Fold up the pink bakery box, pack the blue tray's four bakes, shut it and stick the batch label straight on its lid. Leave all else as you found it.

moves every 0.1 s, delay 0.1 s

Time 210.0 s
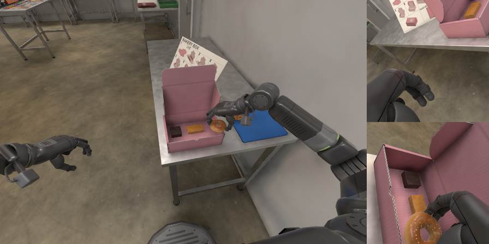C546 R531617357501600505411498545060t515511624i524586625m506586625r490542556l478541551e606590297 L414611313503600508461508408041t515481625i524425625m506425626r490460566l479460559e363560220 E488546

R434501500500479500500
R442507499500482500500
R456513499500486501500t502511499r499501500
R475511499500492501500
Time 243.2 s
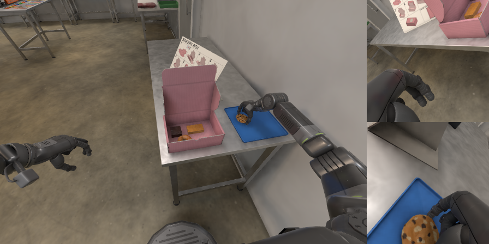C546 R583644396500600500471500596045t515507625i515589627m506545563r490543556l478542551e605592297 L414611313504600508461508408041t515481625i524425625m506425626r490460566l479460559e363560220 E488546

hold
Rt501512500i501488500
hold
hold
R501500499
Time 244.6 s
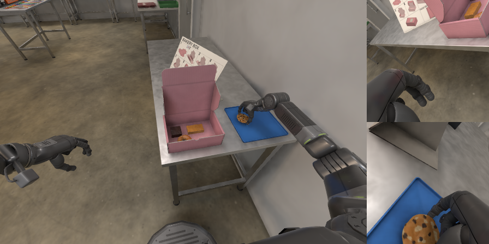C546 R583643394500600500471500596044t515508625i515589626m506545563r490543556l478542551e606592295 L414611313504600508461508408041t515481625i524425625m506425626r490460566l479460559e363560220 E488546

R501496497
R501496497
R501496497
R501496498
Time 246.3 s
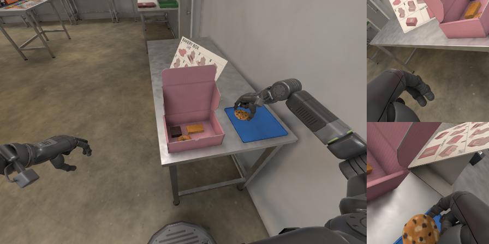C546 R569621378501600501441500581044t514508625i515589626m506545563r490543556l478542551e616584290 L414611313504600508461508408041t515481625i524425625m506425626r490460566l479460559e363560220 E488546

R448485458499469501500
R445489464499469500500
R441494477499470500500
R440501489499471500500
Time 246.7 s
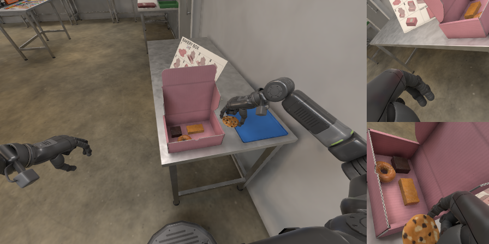C546 R546615361501600501412500547044t514508625i515589626m506545563r490543556l478542551e612586294 L414611313503600508461508408041t515481625i524425625m506425626r490460566l479460559e363560220 E488546

R447511501499475501500
R458519507499480501500
R476516507500489500500t502512499i501487500
hold
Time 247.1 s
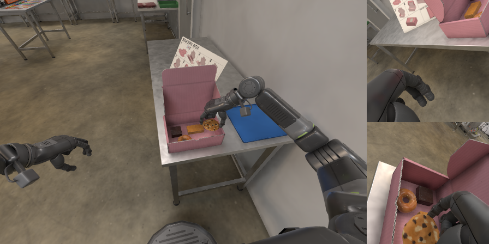C546 R527620361500600499401500517044t515508625i515589626m506545563r490543556l478542551e599591303 L414611313504600508461508408041t515481625i524425625m506425626r490460566l479460559e363560220 E488546

R500500500
R501499499500500501500
hold
hold
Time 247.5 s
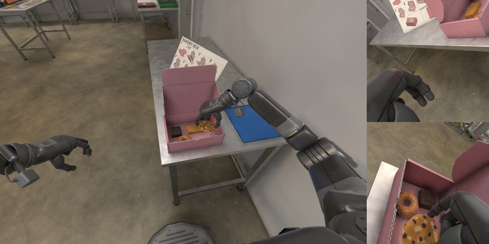C546 R526621361500600500401500515045t516507624i516589626m506545563r490543556l478542551e598591304 L414611313504600508461508408041t515481625i524425625m506425626r490460566l479460559e363560220 E488546

hold
R501514500
R501528499
R501539499
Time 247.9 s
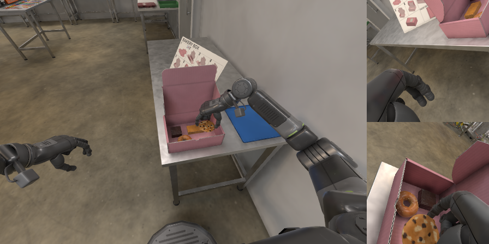C546 R526622361500600500401500515045t516507624i516589626m506545563r490543556l478542551e598592303 L414611313504600508461508408041t515481625i524425625m506425626r490460566l479460559e363560220 E488546

R500538500
R500535500
R500530499t500513500i500488500
R501522499
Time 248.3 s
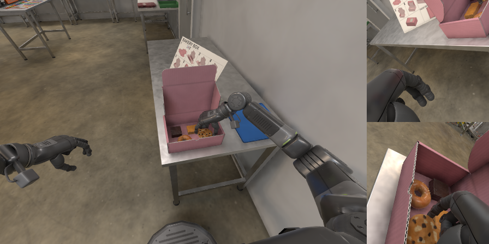C546 R526639361500600500401500515045t516507624i516589626m506545563r490543556l478542551e597598300 L414611313504600508461508408041t515481625i524425625m506425626r490460566l479460559e363560220 E488546

R501516499t500510500i500491500
R501508500t500503500i500497500
Rt500499500i501500500
Ri500501500
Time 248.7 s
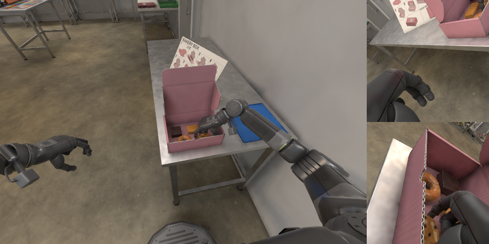C546 R526645361500600500401500515045t515507624i515589626m506545563r490543556l478542551e596600299 L414611313504600508461508408041t515481625i524425625m506425626r490460566l479460559e363560220 E488546

Rt500498500i500502501
Rt500498500i500502501
Rt500496500i500503500
Rt500494500m500499505r500499502l500499501
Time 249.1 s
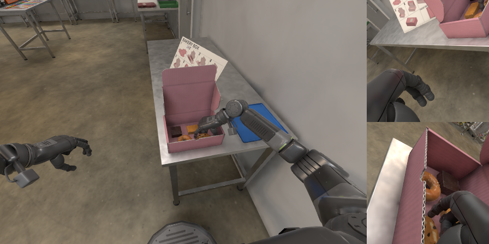C546 R526644361500600500401500515049t515505624i515592627m506545563r490543556l478542551e596600299 L414611313504600508461508408041t515481625i524425625m506425626r490460566l479460559e363560220 E488546

Rm500498507r500498506l501498505
Ri500501499m500498508r500499504l500498504
Rm500500506r500499503l501498504
Rm500501504r501498504l501499504
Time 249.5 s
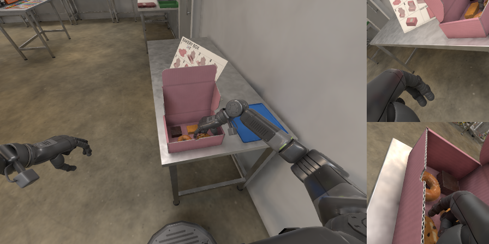C546 R526644361500600500401500515055t515499624i515594626m506543570r490541560l478540555e596600299 L414611313504600508461508408041t515481625i524425625m506425626r490460566l479460559e363560220 E488546

hold
Rm500500502r500499503
R500488499r500500502l500500501
R500469499l500500501
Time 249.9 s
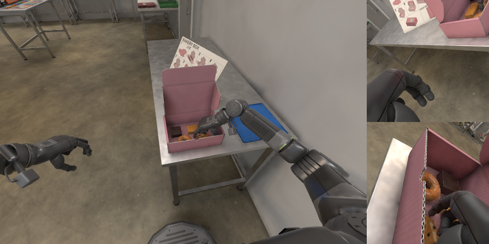C546 R526644361500600500401500515055t515499624i515594625m506544574r490539564l479539559e596599299 L414611313504600508461508408041t515481625i524425625m506425626r490460566l479460559e363560220 E488546

R501448500r500501501
R501435501500502500500
R499430503499506499500t500495500i500506500
R498427507499513499500t500490499i500511499
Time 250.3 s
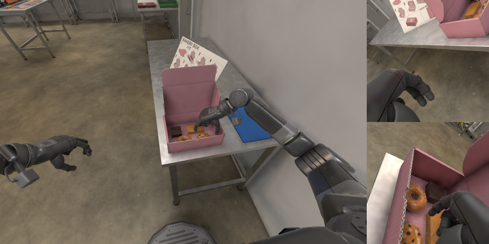C546 R526624361500600500401500517055t515499624i515595625m506543574r490540566l479539559e598592303 L414611313504600508461508408041t515481625i524425625m506425626r490460566l479460559e363560220 E488546

R497427510498520498500t500490498
R496427512498525498500t500494499
R493426513497526498500
R491427513497527497500
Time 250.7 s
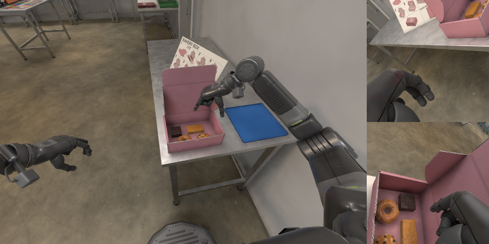C546 R525600364502600498408502539070t515489623i515604624m506543574r490540566l479539559e597584310 L414611313504600508461508408041t515481625i524425625m506425626r490460566l479460559e363560220 E488546

R490429515498527497500
R490430517498527497500
R490438524498526498500
R489446535498527498500
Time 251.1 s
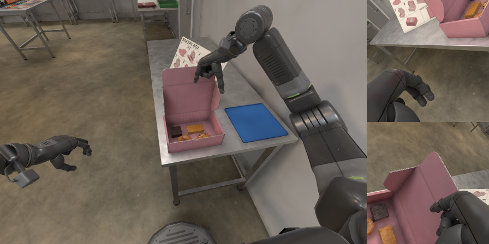C546 R521569371504600493431508572071t515488623i515603624m506543574r490540566l479539559e584564323 L414611313504600508461508408041t515481625i524425625m506425626r490460566l479460559e363560220 E488546

R488462548498526497500
R488476559498526497500
R488493561499524497500
R490507555499521498500
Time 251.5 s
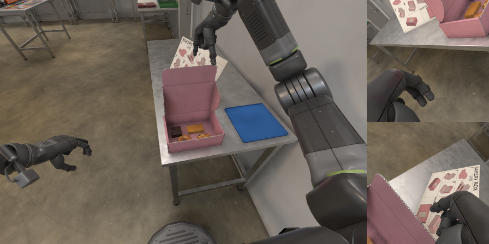C546 R516555390504599487460513591071t515488623i515603624m506543574r490540566l479539559e565548329 L414611313504600508461508408041t515481625i524425625m506425626r490460566l479460559e363560220 E488546

R493513541500515498500
R497510521501508499500
R500504507
hold
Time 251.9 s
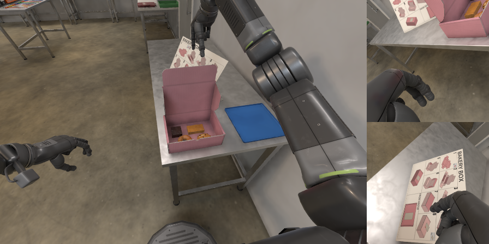C546 R513558404503599485478515596071t515488623i515603624m506543574r490540566l479539559e556543330 L414611313504600508461508408041t515481625i524425625m506425626r490460566l479460559e363560219 E488546

hold
hold
hold
R501500499
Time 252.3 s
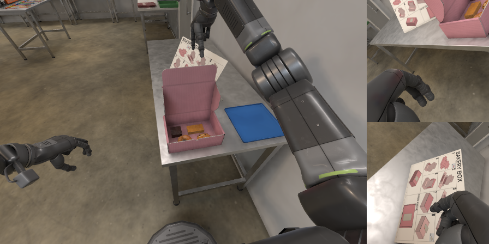C546 R513558404503599486478514596071t515488623i515603624m506543574r490540566l479539559e556544330 L414611313504600508461508408041t515481625i524425625m506425626r490460566l479460559e363560220 E488546

R502500499
hold
hold
hold
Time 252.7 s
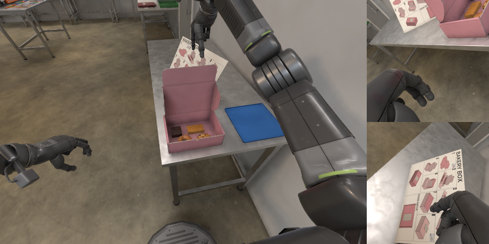C546 R514559404503599486477514596071t515488623i515603624m506543574r490540566l479539559e556544330 L414611313504600508461508408041t515481625i524425625m506425626r490460566l479460559e363560220 E488546

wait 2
Ri501502499m499501508r500500503l500500501
Ri503502499m498512532r499501523l501497511
Ri505503499m498541547r497523549l499507536
Rm498554539r496550552l495538547
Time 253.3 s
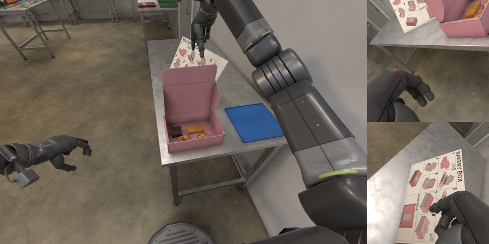C546 R514559404503599486477514596072t515488623i517602625m505547596r490539580l480536566e556544330 L414611313504600508461508408041t515481625i524425625m506425626r490460566l479460559e363560220 E488546

Ri503504499m499548519r498564531l491565530
Rm500525503r500541508l493554509
Rm500512500r501522498l498529495
Rr500508498l501510495
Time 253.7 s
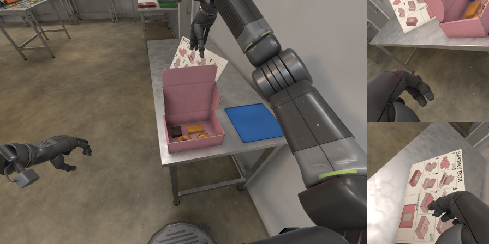C546 R514559404503599486477514596096t515488623i521605625m504602625r487600623l471598606e556544330 L414611313504600508461508408041t515481625i524425625m506425626r490460566l479460559e363560220 E488546

Rl501505497
Rt500505502i500499501m500499500r500499500l500499501
R501501500t500510502i500495501m500493500r500494500l500496502
R501504501t500509501i500493501m500495500l500496502
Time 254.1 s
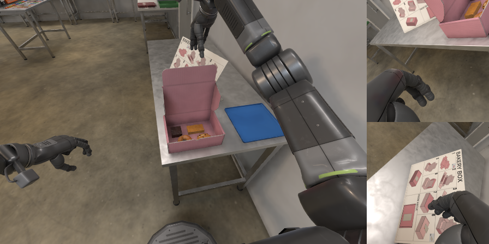C546 R514559404503599486477514596096t515490624i521604625m504605625r487605621l472600604e556544330 L414611313504600508461508408041t515481625i524425625m506425626r490460566l479460559e363560220 E488546

R501507501t500505501i500493501m500495500r500495500
R501508502t500502500m500495500r500496500
R501508502i500498500m500496500
R501507502
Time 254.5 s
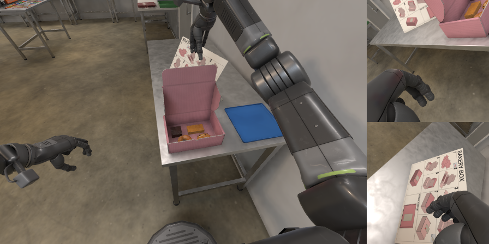C546 R513562405503599486477514596083t516498626i521596626m504597625r487598621l472597606e556546330 L414611313504600508461508408041t515481625i524425625m506425626r490460566l479460559e363560220 E488546

R501508501i500501500r500499500
R501510500t500506501i500496500m500497500
R501512499t500501500i500500499m501500500
R501510499t500507501i500497500m500498500e506504500
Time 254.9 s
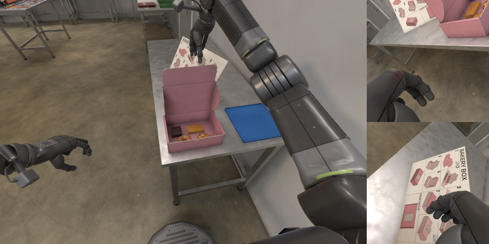C546 R513566406504599486477514596079t516500625i521594626m504595625r487597621l472597606e556548330 L414611313504600508461508408041t515481625i524425625m506425626r490460566l479460559e363560220 E488546

R502506500t499497499i500502500m500501500e504502500
hold
hold
hold
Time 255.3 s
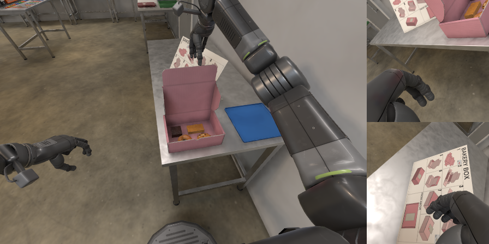C546 R513567406504599486477514596085t515496624i521596626m504595625r487597621l472597606e557548330 L414611313504600508461508408041t515481625i524425625m506425626r490460566l479460559e363560220 E488546

hold
R504501490t499503500
R506502481
R508503475t499504501
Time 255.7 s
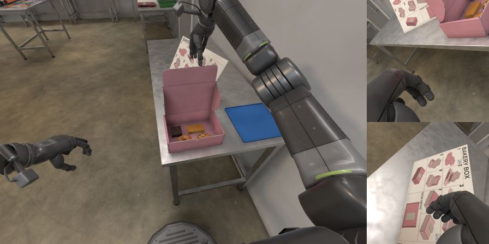C546 R514567404504599486477514596085t515495624i521596626m504596625r487597621l472597606e558549330 L414611313504600508461508408041t515481625i524425625m506425626r490460566l479460559e363560220 E488546

R508504475
R507506478t499505501
R506507482
R505510486t499506501
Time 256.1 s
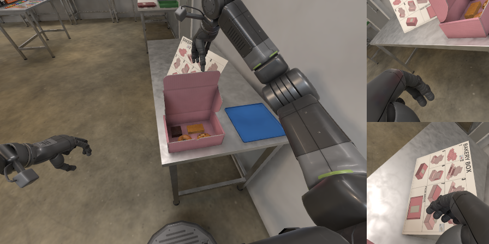C546 R515568395503599486478514596086t516495624i521596626m504596625r487597621l472597606e566555329 L414611313504600508461509408041t515481625i524425625m506425626r490460566l479460559e363560220 E488546

R504511490
R504513491t499509501
R504513491t499512502
R504513492t499515502
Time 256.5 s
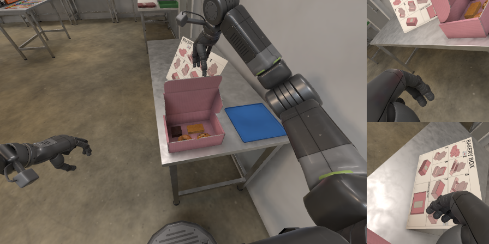C546 R516570391504599486478515596090t515490623i521596626m504596625r487597621l472597606e570558329 L414611313504600508461509408041t515481625i524425625m506425626r490460566l479460559e363560220 E488546

R504515492t499516502
R504516493t499518502
R504517494t499520502
R504514498t500521502
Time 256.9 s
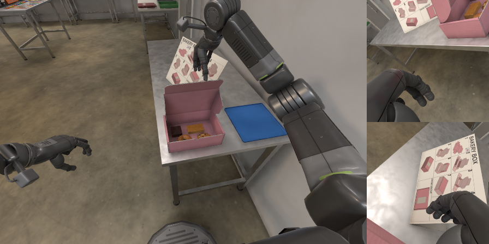C546 R517572387504599485478516596091t515490623i521596626m504596625r487597621l472597606e572561329 L414611313504600508461509408041t515481625i524425625m506425626r490460566l479460559e363560221 E488546

Rt500522502
Rt500519502
Rt499514501
Rt499509501
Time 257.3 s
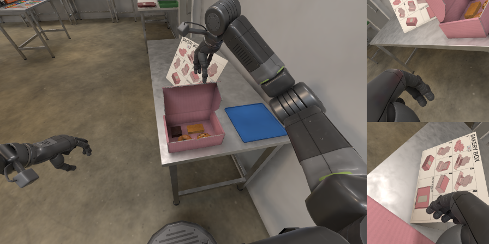C546 R517575386504599485478515596074t515506625i521596626m504596625r487597621l472597606e574563327 L414611313504600508461508408041t515481625i524425625m506425626r490460566l479460559e363560220 E488546

Rt499505500
R502503500t499502500
R502506499t499500500
R503515494t499499500
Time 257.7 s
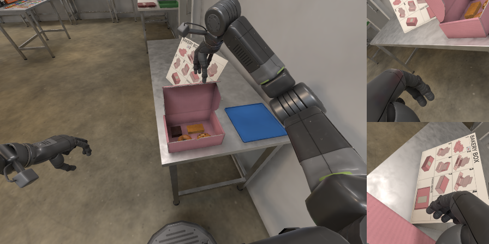C546 R517575386504599486477514596076t515505625i521596626m504596625r487597621l472597606e574563327 L414611313504600508461509408041t515481625i524425625m506425626r490460566l479460559e363560220 E488546

R504524489t499499500
R505530487t499500500
R505532487t499500500e517519490
R506531484
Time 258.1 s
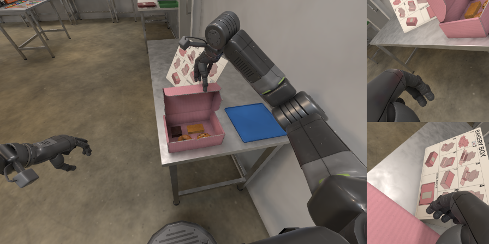C546 R518584382503599486477514596080t515500625i521596626m504596625r487597621l472597606e578568325 L414611313504600508461508408041t515481625i524425625m506425626r490460566l479460559e363560220 E488546

R506530480t499501500
R507528477t499501500
R506528477t499500500
R506529479501500500500
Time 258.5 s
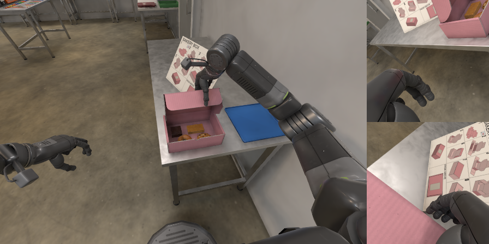C546 R520596373503599487477514596082t515499624i521596626m504596625r487597621l472597606e586577319 L414611313504600508461508408041t515481625i524425625m506425626r490460566l479460559e363560220 E488546

R506530481502500501500
R506531483505500501500
R505532485508500502500
R504533487514500503500
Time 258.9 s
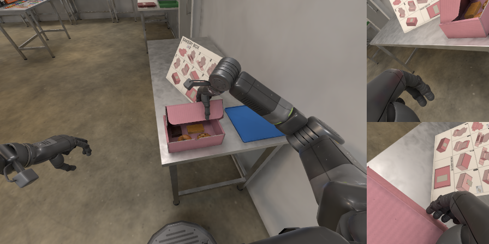C546 R521607367502600492477508597085t515496624i521596625m504596625r487597621l472597606e592584313 L414611313504600508461509408041t515481625i524425625m506425626r490460566l479460559e363560220 E488546

R504530489516500504500
R504520493t499505501
R502509498504500501500t499506501
Rt499507501i500498500
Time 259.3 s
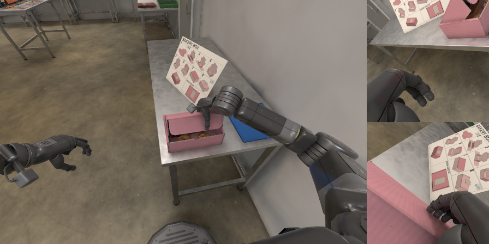C546 R521614365498600508477492597088t515494624i521598625m504597625r487597621l472597606e598589306 L414611313504600508461509408041t515481625i524425625m506425626r490460566l479460559e363560220 E488546

R501504501t499506501m500499500l500501499
Rt500508501i500497500m500498500r500495500l500497501
R502503501t501510501i500495501m500497500l500496502
R502504501
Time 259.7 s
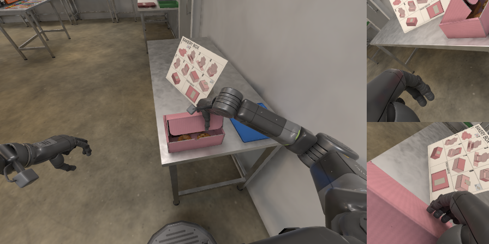C546 R521614364498600508477491597086t515496624i521597625m504597625r487593621l472595607e598589306 L414611313504600508461509408041t515481625i524425625m506425626r490460566l479460559e363560220 E488546

R503511497503500501500t500507501i500496501
R503518492506499501500t500504501i500497501m500499501
R503522489502499500500t500503501i500498501
R503518491494500498500t500502501i500499501
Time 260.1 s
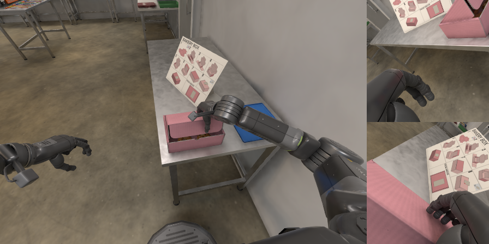C546 R522619362497599514476485596086t515496624i521597625m504597625r487592621l472593608e601591302 L414611313504600508461509408041t515481625i524425625m506425626r490460566l479460559e363560220 E488546

R502514496487500497500t500504500i500498500m500498500r500499500
R501512499483500496500t500508501i500495500m500496500e490494512
R501511501484500496500t500509501r500498500
R501510501486500497500t500511501i500496501m500495501l500499500
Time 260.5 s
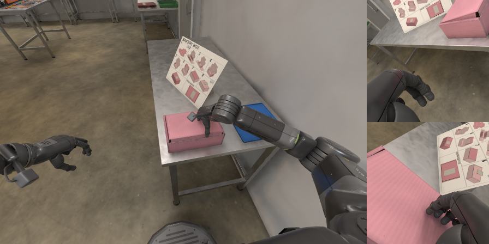C546 R522623360501600497476504597078t515502625i521593626m504597625r488591621l472593608e598590305 L414611313504600508461509408041t515481625i524425625m506425626r490460566l479460559e363560220 E488546

R501498500491500498500r500504500l500504498
R501483499t500492499i500505500m500501501r500506500
R501473499i500505499l500504499
R501477500499500500500i500504499
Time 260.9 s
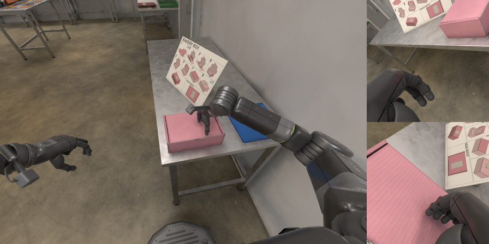C546 R522619360503599489476512596079t515501625i521595626m504596626r487596621l472597606e596588308 L414611313504600508461508408041t515481625i524425625m506425626r490460566l479460559e363560220 E488546

R500488500
hold
hold
R501498500
R501494500
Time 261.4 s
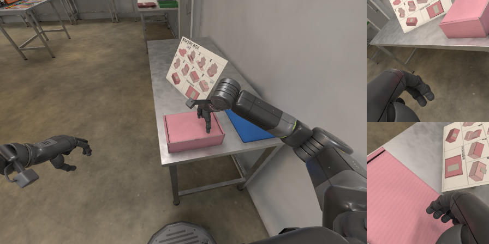C546 R522616360503599488476512596083t515498625i521596625m504596626r487596621l473595607e595587309 L414611313504600508461508408041t515481625i524425625m506425626r490460566l479460559e363560220 E488546

R501489500
R501490500
hold
hold
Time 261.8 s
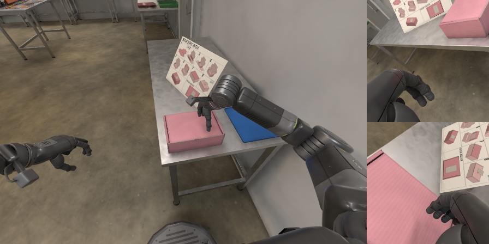C546 R522613360503599488476512596083t515498625i521596625m504596626r487596621l473595607e595586310 L414611313504600508461508408041t515481625i524425625m506425626r490460566l479460559e363560220 E488546

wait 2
Rt500497500i501503500m501501500r500493500l500501500
Rt500494500i502507500m501505500r500467492l502482503
Rt500492499i502507500m502508500r502448469l505453492
Rt500493499i502506499m502509500r502455451l507445466
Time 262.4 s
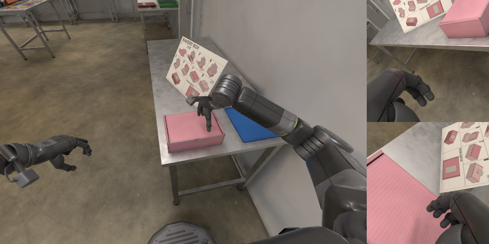C546 R522613360503599488476512596095t515492624i523603625m505601626r487562612l475573610e595586310 L414611313504600508461508408041t515481625i524425625m506425626r490460566l479460559e363560220 E488546

Rr502478456l504465451
Rl501490463
Rl500501485
Rr501500498l500501496
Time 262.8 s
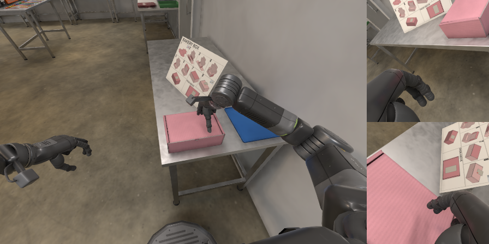C546 R522613360503599488476512596096t515488623i524605624m506606626r489540568l478538562e595586310 L414611313504600508461508408041t515481625i524425625m506425626r490460566l479460559e363560220 E488546

R495498498507501503500t500505501i500494501m500494499r501500498l501501498
R485496493519504507500t500510501i500489501m500489499
R477495489529506511500t500512501i500489500m500489499
R473495487534506513500t500513500i500493499m500488500
